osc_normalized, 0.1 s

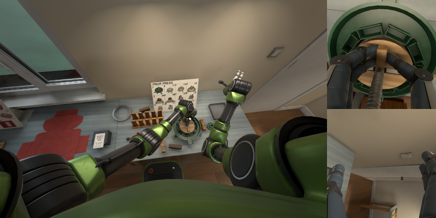R 595 -531 403, 77 -57 -30, 14 -31 94, 126, tips 0 -74 146, 12 74 147, -12 74 147. L 475 -242 107, -3 10 -99, 2 -99 -10, 10, tips 0 14 144, 12 -13 146, -12 -13 146. Base. Head -6 59. Camera 101 -10 950, 51 -5 -86, -10 -99 0

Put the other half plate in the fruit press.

[-0.039, -0.009, -0.030, 0.135, -0.055, -0.143, -0.99, 0.000, 0.000, 0.000, 0.000, 0.000, 0.000, 0.000, 0.000, 0.000, 0.000, 0.000, 0.000, 0.000, 0.000, 0.000, 1.00, 0.000, 0.000, 0.000, 0.000, 0.000, 0.000, 0.000, 0.000, 0.000, 0.000, 0.000, 0.000, 0.000, 0.000]
